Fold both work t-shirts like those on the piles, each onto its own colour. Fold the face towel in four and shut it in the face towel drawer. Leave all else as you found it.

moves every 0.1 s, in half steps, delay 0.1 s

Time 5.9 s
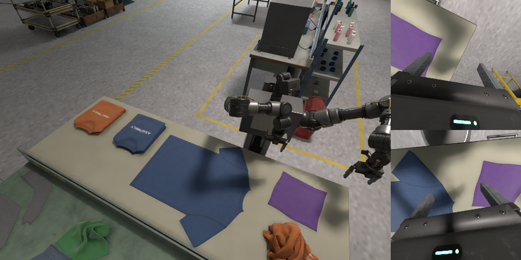C546 R623744449500600500595500469110e562667454 L731749398500600500595500469110e757662453

hold
E490495
E465484
E432468
E402454
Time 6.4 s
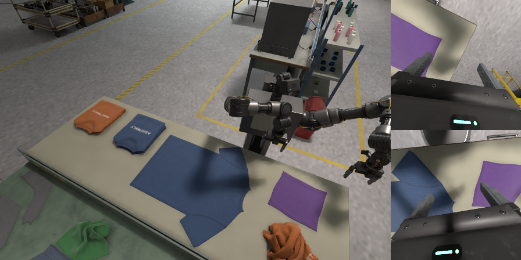C546 R623744449500600500595500469110e562667454 L731749398500600500595500469110e757662453

E385446
E386447
E405456
E438472
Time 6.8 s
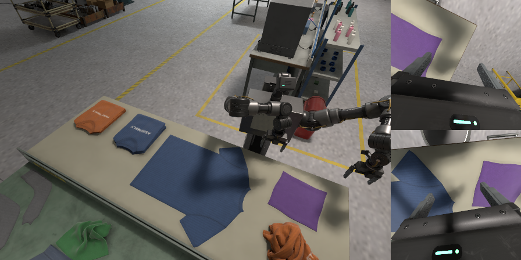C546 R623744449500600500595500469110e562667454 L731749398500600500595500469110e757662453

hold
hold
hold
hold
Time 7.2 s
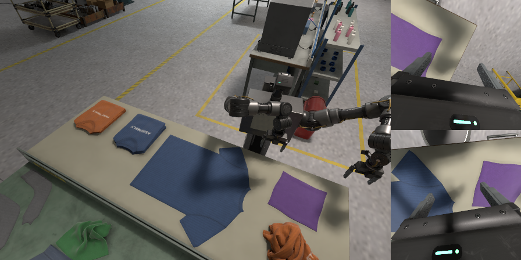C546 R623744449500600500595500469110e562667454 L731749398500600500595500469110e757662453

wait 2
E499500
E484500
E456500
E421500
E392500
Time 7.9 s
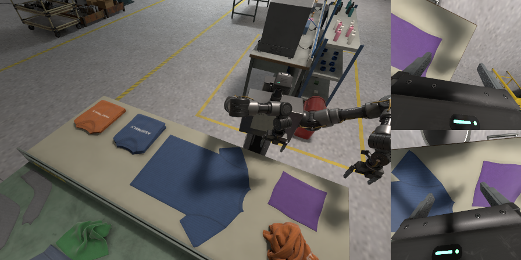C546 R623744449500600500595500469110e562667454 L731749398500600500595500469110e757662453

E377500
E378500
E395500
E428500
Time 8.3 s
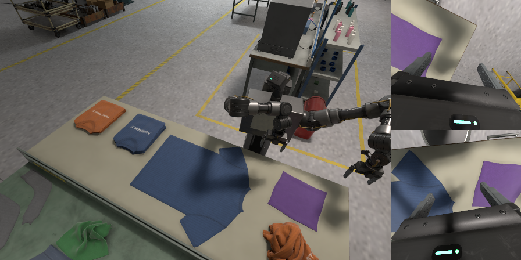C546 R623744449500600500595500469110e562667454 L731749398500600500595500469110e757662453

hold
hold
hold
hold
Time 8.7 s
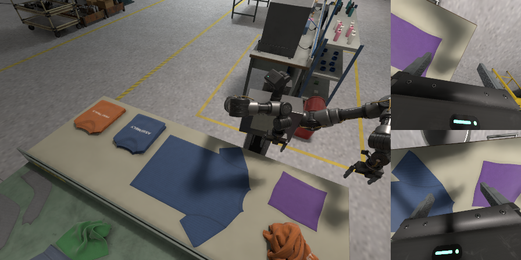C546 R623744449500600500595500469110e562667454 L731749398500600500595500469110e757662453

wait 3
E490498
E464494
E431489
E402485
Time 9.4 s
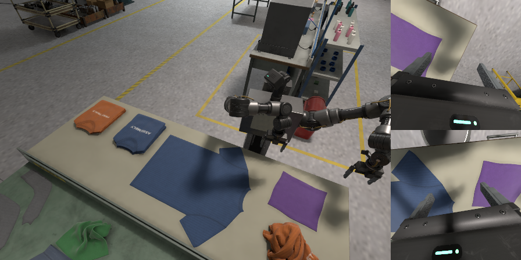C546 R623744449500600500595500469110e562667454 L731749398500600500595500469110e757662453

E387483
E392484
E417487
hold
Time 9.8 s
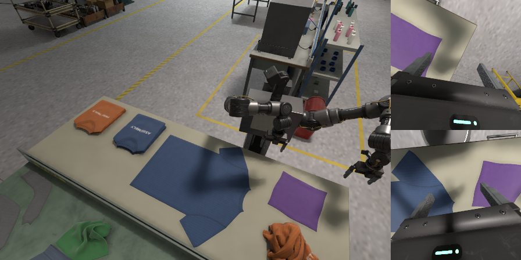C546 R623744449500600500595500469110e562667454 L731749398500600500595500469110e757662453

hold
hold
hold
hold
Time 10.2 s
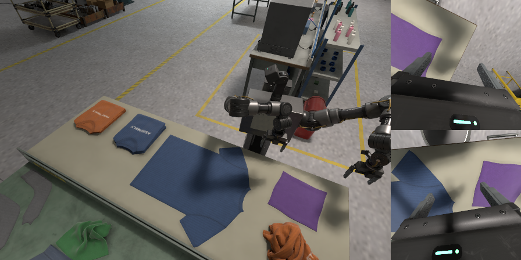C546 R623744449500600500595500469110e562667454 L731749398500600500595500469110e757662453

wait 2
E503500
E517498
E540495
E569491
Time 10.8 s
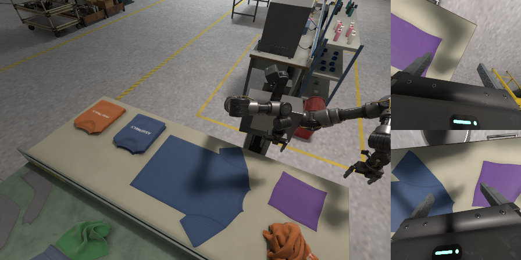C546 R623744449500600500595500469110e562667454 L731749398500600500595500469110e757662453

E597488
E622484
E644482
E659479
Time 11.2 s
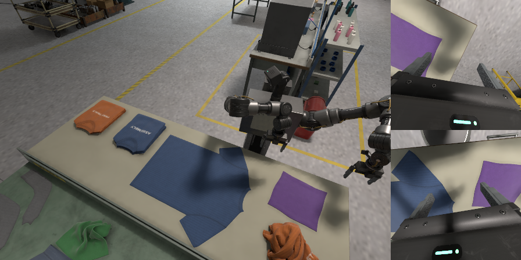C546 R623744449500600500595500469110e562667454 L731749398500600500595500469110e757662453

E668478
E670478
E666479
E658480
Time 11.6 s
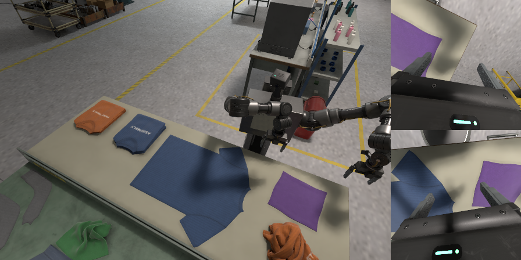C546 R623744449500600500595500469110e562667454 L731749398500600500595500469110e757662453

E642482
E620485
E594488
E564492
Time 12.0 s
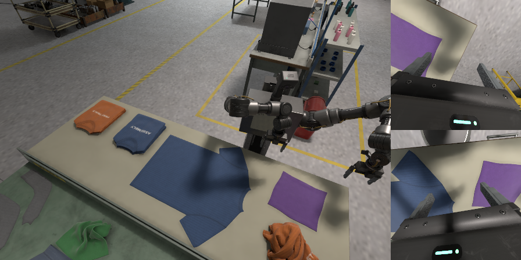C546 R623744449500600500595500469110e562667454 L731749398500600500595500469110e757662453

hold
hold
hold
hold
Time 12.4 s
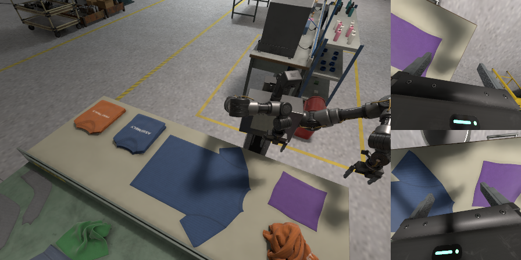C546 R623744449500600500595500469110e562667454 L731749398500600500595500469110e757662453

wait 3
E506501
E525504
E556508
E590514
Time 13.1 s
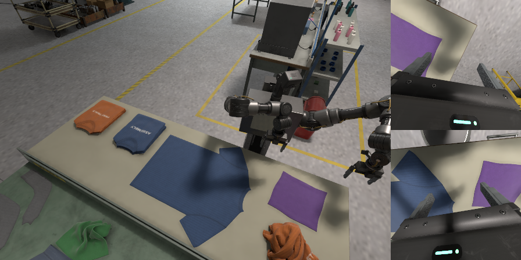C546 R623744449500600500595500469110e562667454 L731749398500600500595500469110e757662453

E618518
E634521
E635521
E621519
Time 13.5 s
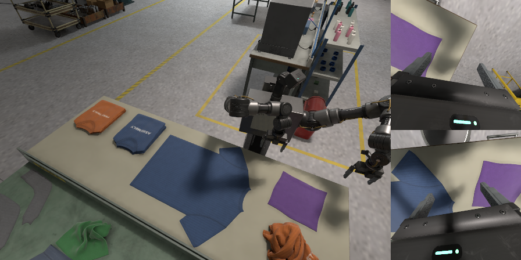C546 R623744449500600500595500469110e562667454 L731749398500600500595500469110e757662453

E592514
E556509
hold
hold
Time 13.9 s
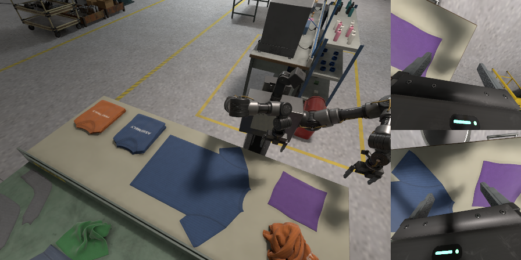C546 R623744449500600500595500469110e562667454 L731749398500600500595500469110e757662453

hold
hold
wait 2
R456500510e456478523
R412502519e415462549
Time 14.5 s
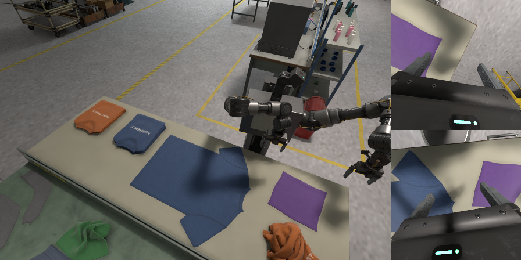C546 R623744449500600500595500469110e559666456 L731749398500600500595500469110e757662453

R385502523e390470553
R383502524e393482554 L495496503
R388502521e397486559
R393504521e402494559
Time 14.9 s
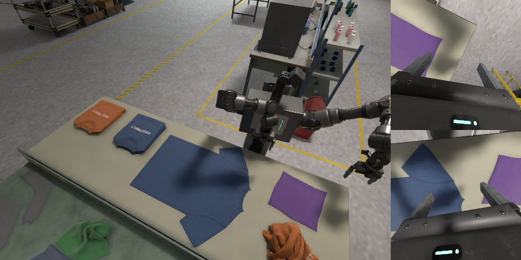C546 R600744453500600500595500469110e538661467 L730748398500600500595500469110e757662453

R396504522e403508556
R391504522e402516559
R389504523e404522564
R392504524e415514577
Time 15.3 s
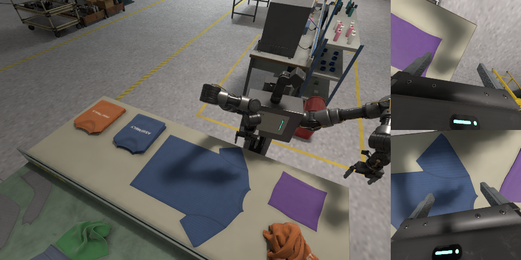C546 R579745458501600500595499469110e518664480 L731749398500600500595500469110e757662453

R392504524e424508588
R396502524e433506593
R411502522e449504584
R427502519e458516557
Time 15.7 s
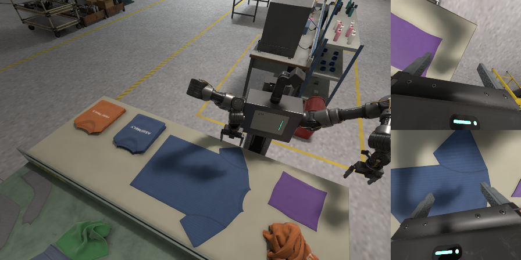C546 R556746463501600500595499469110e504666498 L731749398500600500595500469110e757662453

R444500513e453550517
R464500508e455570484
Re475550479
hold
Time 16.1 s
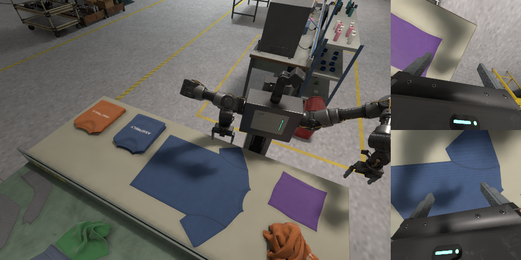C546 R548746465501600500595499469110e496676499 L731749398500600500595500469110e757662453

R503500501
hold
hold
hold
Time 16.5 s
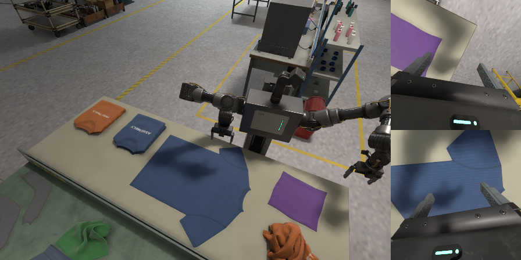C546 R548746465500600500595500469110e496676498 L731749398500600500595500469110e757662453

R500498500 L500498500
R500492500e499494498 L500494500e500492500
R500484500e499486498 L501484502e500484500
R500476500e499476498 L500476500e502474499
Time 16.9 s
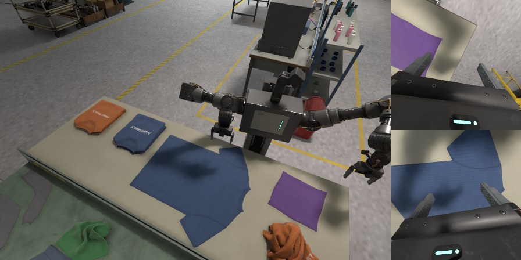C546 R548745465500600500595500469110e496675498 L731748398500600500595500469110e757660453

R500468500e500468500 L500468500e502468499
R500460500e500460500 L500460500e500460500
R500452500e501454502 L500452500e499454503
R501444502e502450504 L500442500e497448504
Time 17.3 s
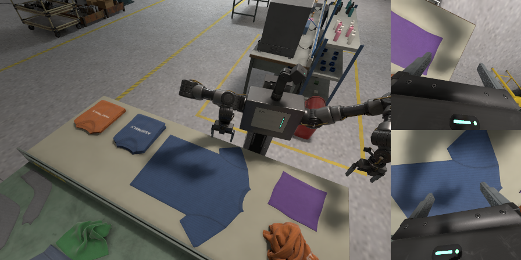C546 R548738465500600500595500469110e496667498 L731741398500600500595500469110e757653453

R501446502e502450504 L500446500e497450504
R498452501e501454502 L500452500e498454501
R500458500e500458500 L500458500e500458500
R499460498e499460498 L500460500e502460499
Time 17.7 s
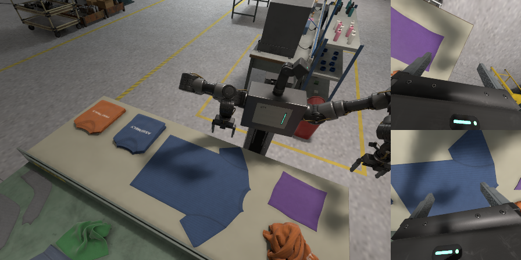C546 R548728465500600500595500469110e496657499 L731730398500600500595500469110e757643454

R500460500e499458498 L500458500e502458499
R500456500e500456500 L500454500e500454500
R501456502e500456500 L500456500e500456500
R500454500e500456500 L498456501e500456500
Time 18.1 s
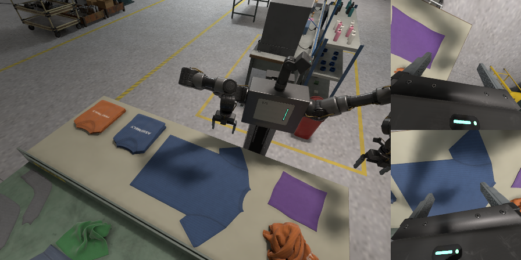C546 R548719465500600500595500469110e496649499 L731721398500600500595500469110e757634454

R500456500e500456500 L500458500e500456500
R500458500e500456500 L500458500e500456500
R500456500e500456500 L500454500e500456500
R500454500e500456500 L500454500e500456500
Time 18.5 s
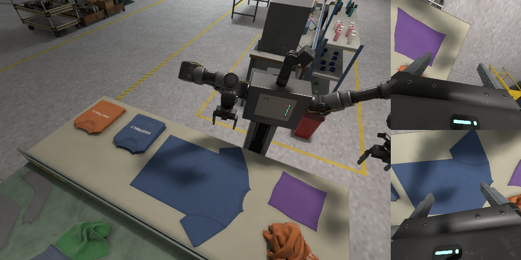C546 R548709465500600500595500469110e496640499 L731712398500600500595500469110e757626453

R500456500e500458500 L501456502e500456500
R500460500e500458500 L501460502e502458499
R500456500e500456500 L500456500e500456500
R500456500e498456501 L500456500e500456500
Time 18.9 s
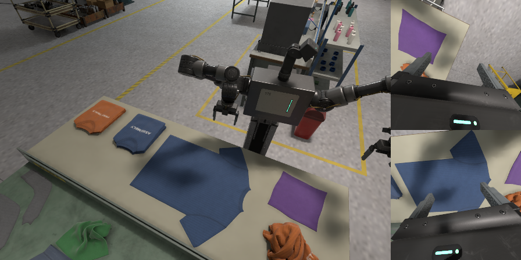C546 R548702465500600500595500469110e496631499 L731704398500600500595500469110e757617454

R500454500e500456500 L500454500e500456500
R498456501e500456500 L498456501e500456500
R500456500e500456500 L498456501e500456500
R500456500e500456500 L500456500e500456500
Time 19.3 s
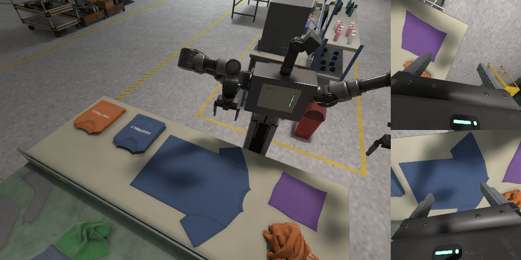C546 R548691465500600500595500469110e496622499 L731694398500600500595500469110e757608454

R500458500e500458500 L500458500e502458499
R500456500e498456501 L500456500e500456500
R501458502e500458500 L500458500e500456500
R501456502e500456500 L500456500e500456500
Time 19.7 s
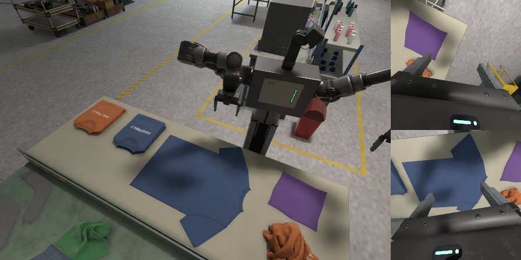C546 R548684465500600500595500469110e496613499 L731686398500600500595500469110e757599454

R500456500e500456500 L500456500e500456500
R500458500e500456500 L500456500e500456500
R500462500e499460498 L500462500e502460499
R500470500e496464497 L500470500e505464496
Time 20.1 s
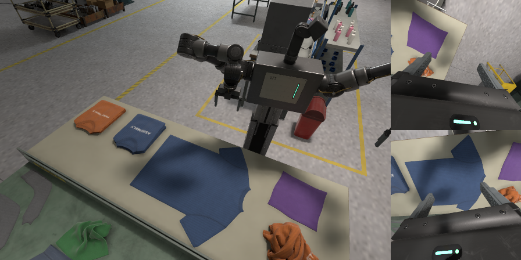C546 R548675465500600500595500469110e496605499 L731677398500600500595500469110e757591453

R500478500e496474497 L500480500e505474496
R498488501e497486499 L500488500e502484499
hold
hold
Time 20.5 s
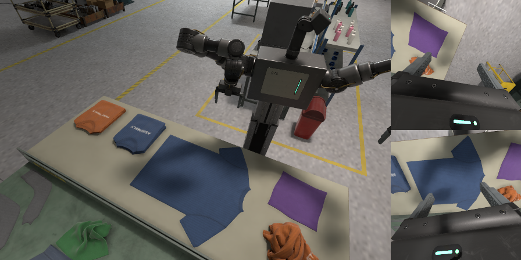C546 R548671465500600500595500469110e496601498 L731674398500600500595500469110e757587453

R500498500
hold
hold
hold
E489501
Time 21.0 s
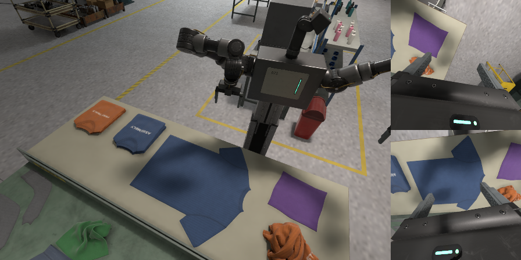C546 R548671465500600500595500469110e496601498 L731674398500600500595500469110e757587453

E467504
E436509
E406513
E379517
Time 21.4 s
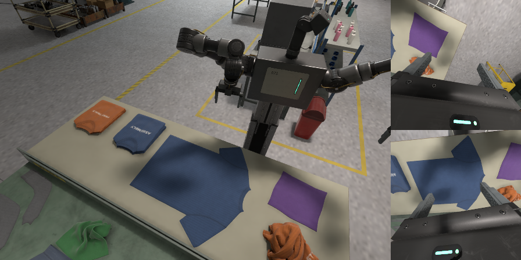C546 R548671465500600500595500469110e496601498 L731674398500600500595500469110e757587453

E358520
E344522
E338522
E340522
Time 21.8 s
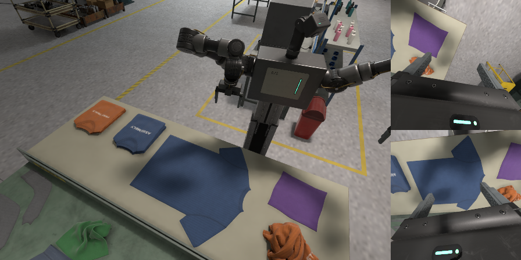C546 R548671465500600500595500469110e496601498 L731674398500600500595500469110e757587453

E350521
E369518
E395514
E427510
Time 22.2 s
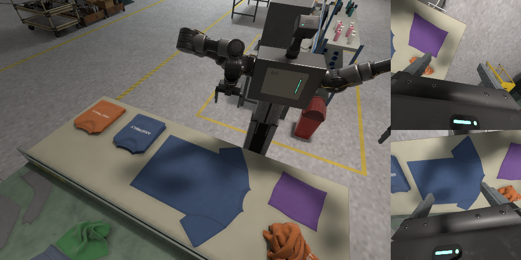C546 R548671465500600500595500469110e496601498 L731674398500600500595500469110e757587453

hold
hold
hold
hold
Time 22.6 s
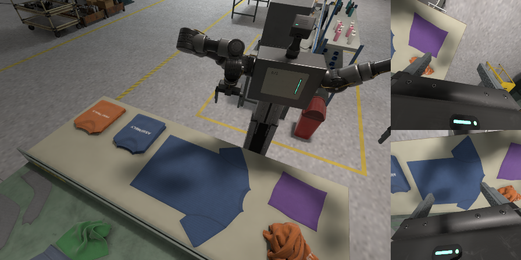C546 R548671465500600500595500469110e496601498 L731674398500600500595500469110e757587453

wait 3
B499500500
B495500500
B489500500
B481500500
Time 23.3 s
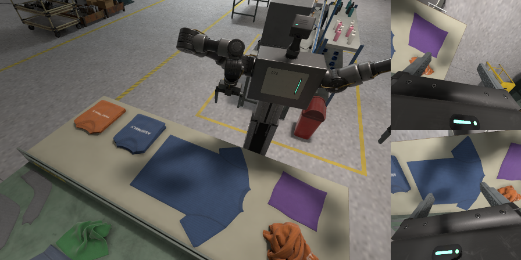C546 R548672466500600500595500469110e496601500 L731674399500600501595500469110e758587455

B474500500
L503496510 B466500500
B460500500
B454500500
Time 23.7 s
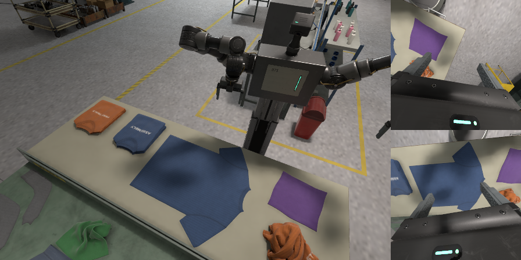C546 R552671478500600500595500469110e501601513 L735674410500600501595500469110e762587468

B449500500
B443500500
B439500501
B436500501
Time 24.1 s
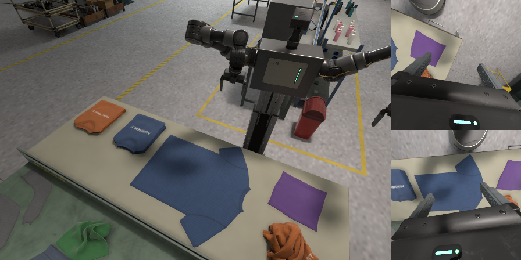C546 R560671502500600500595500469110e508601536 L743674435500600501595500469110e770587491

B432500500
B430500500
B429500500
B428500500
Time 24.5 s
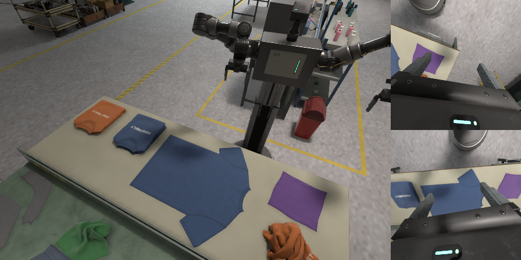C546 R569671528500600500595500469110e518601564 L751674461500600500595500469110e779587520

B428500500
B428500500
B429500501
B431500501
